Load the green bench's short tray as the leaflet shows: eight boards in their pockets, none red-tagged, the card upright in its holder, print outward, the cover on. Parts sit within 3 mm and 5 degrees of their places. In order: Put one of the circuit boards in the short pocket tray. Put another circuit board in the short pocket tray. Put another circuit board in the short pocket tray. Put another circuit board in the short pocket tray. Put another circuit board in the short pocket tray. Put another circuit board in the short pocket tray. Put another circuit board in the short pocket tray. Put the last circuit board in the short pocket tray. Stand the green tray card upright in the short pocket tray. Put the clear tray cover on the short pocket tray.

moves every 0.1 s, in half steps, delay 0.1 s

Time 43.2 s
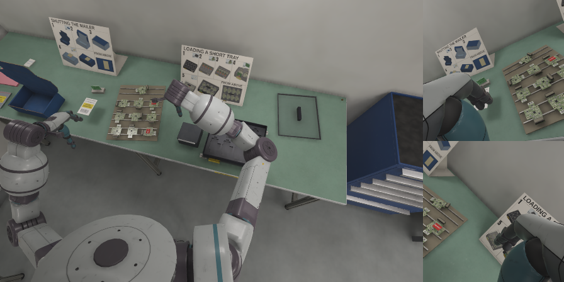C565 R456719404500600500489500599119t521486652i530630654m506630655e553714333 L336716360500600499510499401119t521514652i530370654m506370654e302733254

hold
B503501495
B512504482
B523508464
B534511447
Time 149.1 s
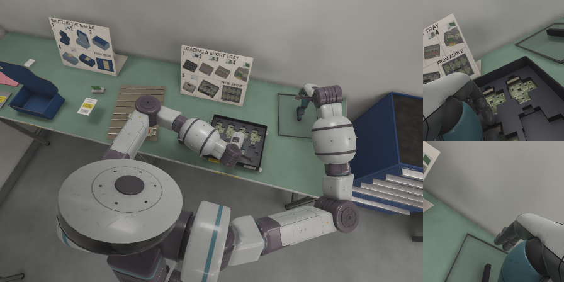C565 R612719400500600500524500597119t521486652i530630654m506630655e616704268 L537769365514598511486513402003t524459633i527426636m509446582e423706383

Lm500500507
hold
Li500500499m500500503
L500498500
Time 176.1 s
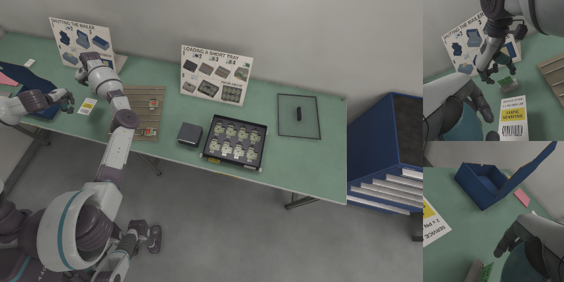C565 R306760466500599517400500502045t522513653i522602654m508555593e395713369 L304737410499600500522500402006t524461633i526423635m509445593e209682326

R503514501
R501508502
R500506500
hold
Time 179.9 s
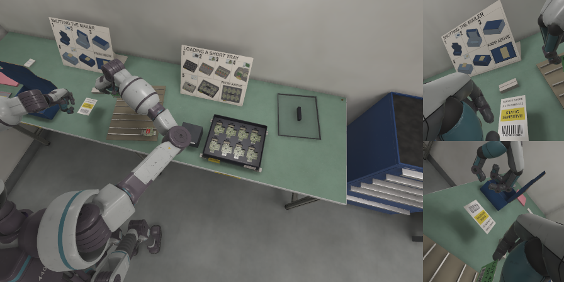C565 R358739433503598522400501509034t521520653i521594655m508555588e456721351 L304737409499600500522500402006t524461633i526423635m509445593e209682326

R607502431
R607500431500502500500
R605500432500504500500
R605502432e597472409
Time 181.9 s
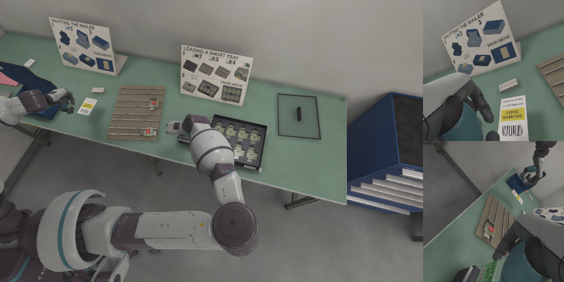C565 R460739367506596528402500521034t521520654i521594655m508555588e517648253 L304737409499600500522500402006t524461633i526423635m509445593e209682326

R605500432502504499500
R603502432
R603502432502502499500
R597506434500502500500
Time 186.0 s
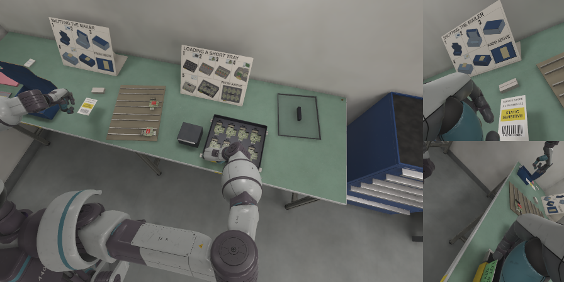C565 R501761342505598521403500526037t522518654i521596655m508555588e515647234 L304737409499600500522500402006t524461633i526423635m509445593e209682326

Rm500500503
Rm500500503
R500498500m500500502
R500492500m500500502
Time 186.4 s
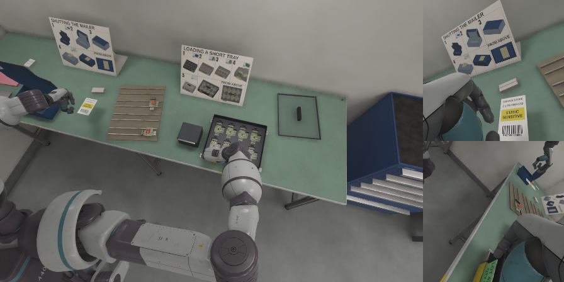C565 R501761342505598521403500526044t522514654i521601655m508555591e515647234 L304737409499600500522500402006t524461633i526423635m509445593e209682326

R500480500t500501500
R500466500
R500456500
R500452500
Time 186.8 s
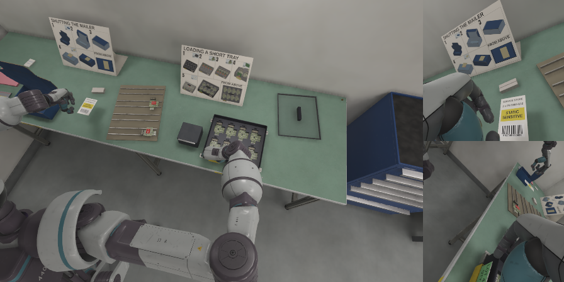C565 R501756342505598521403500526043t522514654i521601655m508555593e514646233 L304737410499600500522500402006t524461633i526423635m509445593e209682326

R500460500
R500472500
R501484502
hold
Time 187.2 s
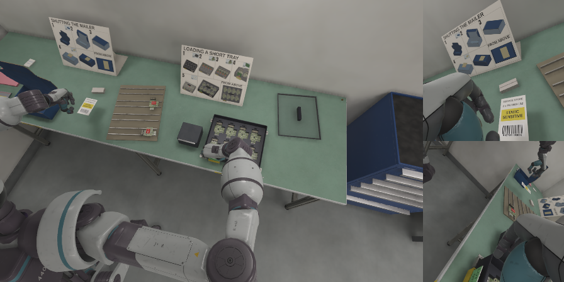C565 R501749342505598521403500526043t522514654i521601655m508555593e513643230 L304737409499600500522500402006t524461633i526423635m509445593e209682326

hold
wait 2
B500498499
B501495498
B501492496
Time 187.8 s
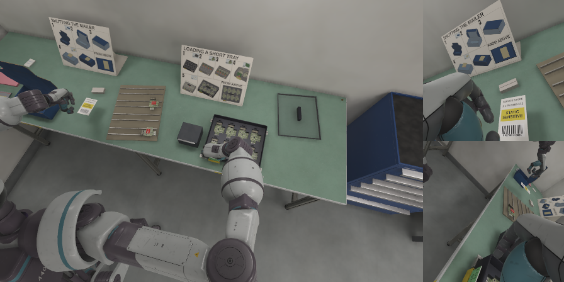C565 R501748342505598521403500526043t522514654i521601655m508555593e513643230 L304737410499600500522500402006t524461633i526423635m509445593e209682326

B501490494
B501488493
B502485492
B502482491
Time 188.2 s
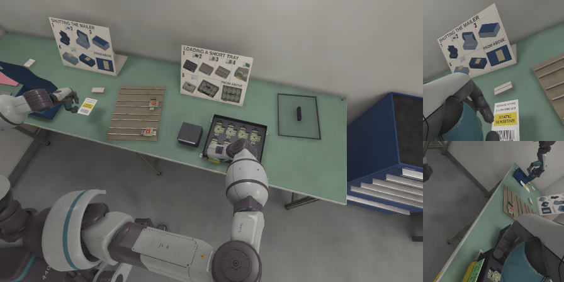C565 R506748340505598521404500527043t522514654i521601655m508555593e517643229 L311737411499600500520500402006t524461633i526423635m509445593e214682329

B502480489
B502478488
B503476487
B503473486
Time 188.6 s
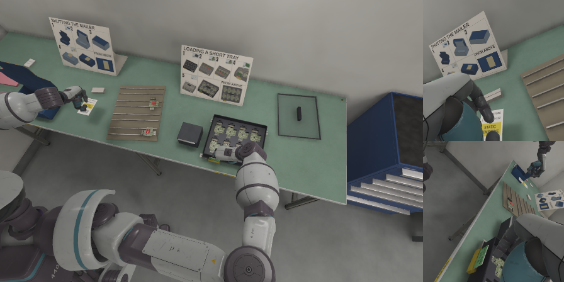C565 R517748338506598521405500530043t522514654i521601655m508555593e524643225 L323737414499600500517500402006t524461633i526423635m509445593e225682335

B503471485
B503469484
R502502499 B503468483
B503466482
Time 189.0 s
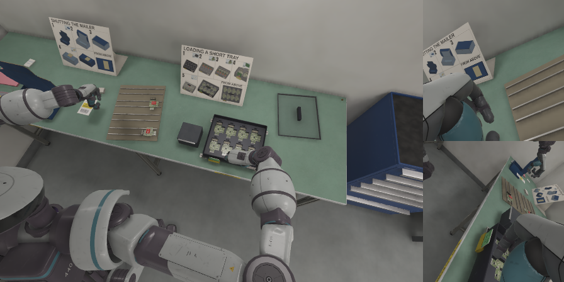C565 R532748333507598520406500534043t522514654i521601655m508555593e535643221 L342737417499600500513500401006t524461633i526423635m509445593e240682342

B503464481
B504463480
B504462479
B504460478
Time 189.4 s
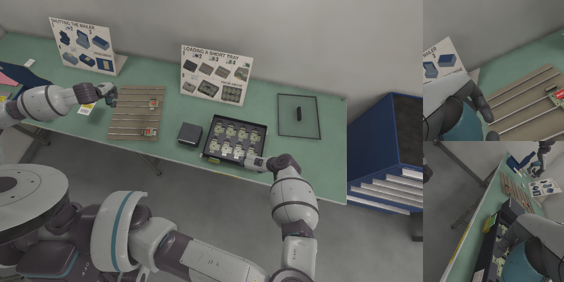C565 R551748326508598520408500539043t522514654i521601655m508555593e548643214 L366737420499600500508500400006t524461633i526423635m509445593e260682350

B504459478
B504458478
B504458478
B504457477
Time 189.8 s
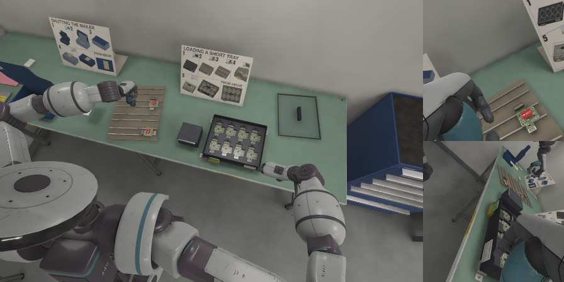C565 R573748317509598519410500544043t522514654i521601655m508555593e562643205 L393737422499600500502500400006t524461633i526423635m509445593e283682359

B504456476
B504456476
B504456477
B504456477
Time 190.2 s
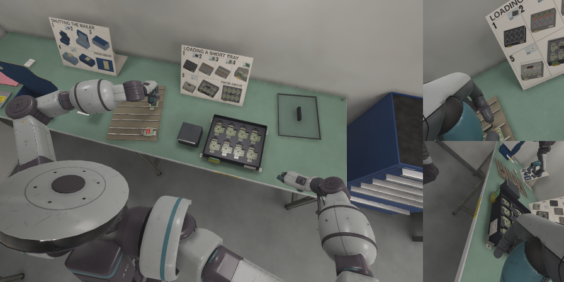C565 R595748305510598519413500550043t522514654i521601655m508555593e577643194 L423737422499600500495500400006t524461633i526423635m509445593e309682366

B504456477
B504457476
B504457477
B504457477
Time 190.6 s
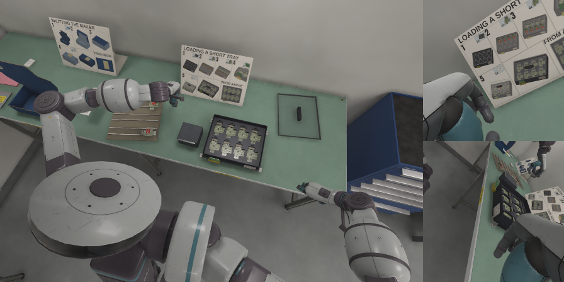C565 R616748293512598518417500555043t522514654i521601655m508555593e592643183 L452737420499600500489500401006t524461633i526423635m509445593e335682372

B504458478
B504460478
B504461479
B503462480
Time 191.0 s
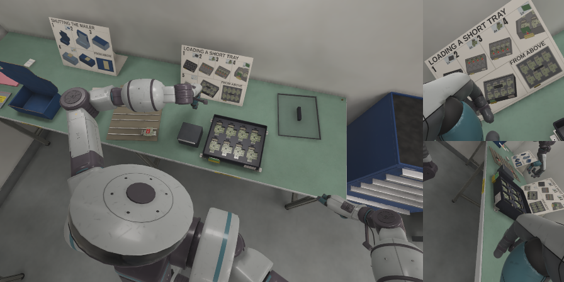C565 R636749279513598517420500560043t522514654i521601655m508555593e605643171 L480737416499600500483500402006t524461633i526423635m509445593e361682376

B503463480
B503464481
B504466482
B504468483
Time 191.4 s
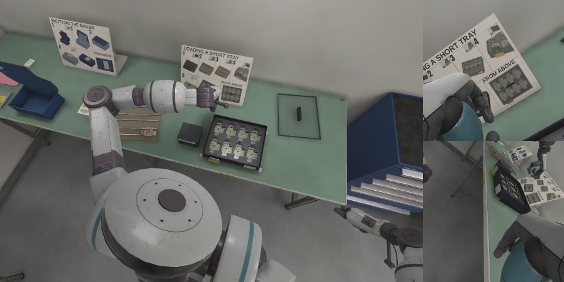C565 R653748265514598517424500565043t522514654i521601655m508555593e615643160 L505737412499600500477500403006t524461633i526423635m509445593e383682378

B503470484
B503472485
B502474486
B502476487
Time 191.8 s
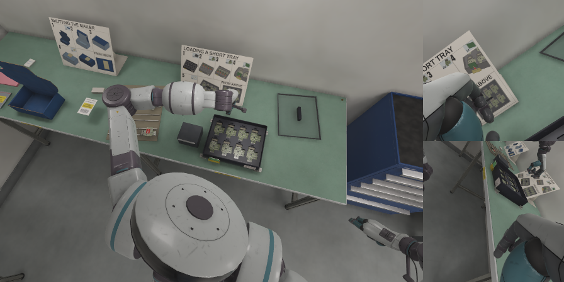C565 R667749254514598516427500568043t522514654i521601655m508555593e624643150 L525737407499600500473500404006t524461633i526423635m509445593e402682379

B502478488
B502480490
B502483491
B502486492
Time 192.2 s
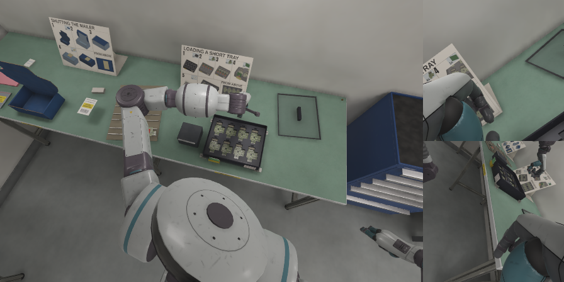C565 R676749245515598516429499571043t522514654i521601655m508555593e630643143 L540737403499600500470500405006t524461633i526423635m509445593e416682379

B502488493
B501490495
B501493497
B500496498
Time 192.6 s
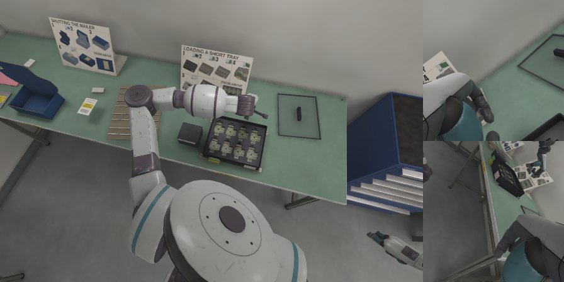C565 R681748240515598515431500572043t522514654i521601655m508555593e633643139 L548737400499600500468500405006t524461633i526423635m509445593e424682379

hold
hold
hold
hold
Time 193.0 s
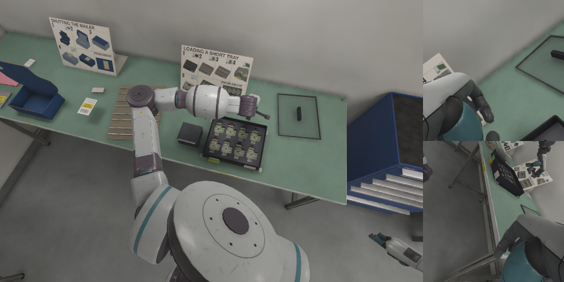C565 R682748239515598515431500572043t522514654i521601655m508555593e634643138 L550737400499600500467500405006t524461633i526423635m509445593e425682378

hold
hold
Lt500501502i499497503m499500501
Lt500510511i499486514m499498516
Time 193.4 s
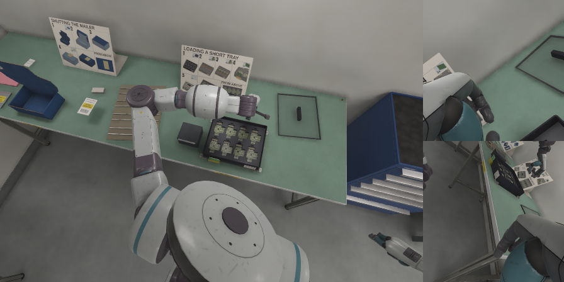C565 R682749239515598515431500572043t522514654i521601655m508555593e634643138 L550737400499600500467500405006t524461633i526423635m509445593e425682378

Lt501526519i497468519m498483541
Lt499543517i502457514m497446556
Lt498539507i505466503m498437541
Li506486499m500450517
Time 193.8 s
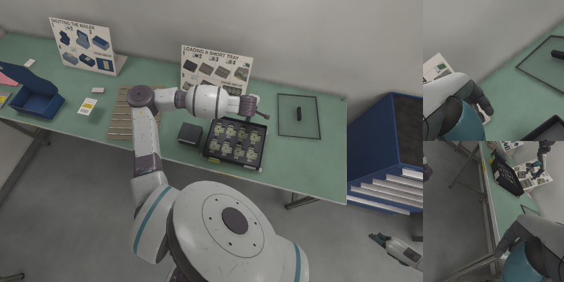C565 R682748239515598515431500572043t522514654i521601655m508555593e634643138 L550737400499600500467500405060t525488653i524388656m506426638e425682378

Lt498510498i503495499m500473502
Lt499505499m500486500
hold
hold
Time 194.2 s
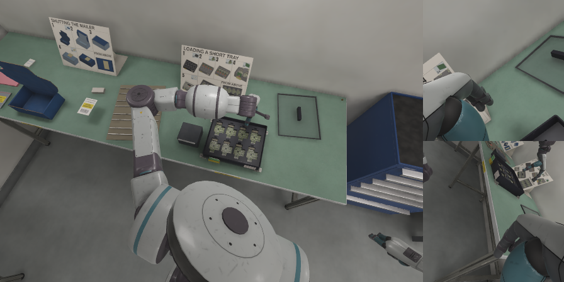C565 R682748239515598515431500572043t522514654i521601655m508555593e634643138 L550737400499600500467500405119t522513652i530372654m506372655e425682378

hold
hold
L510500503500504500500t499495501i500503501m500501500
L521502505500510500500t499492501i500507501m500504500
L545506511500522500500t500489501i500510501m500508500
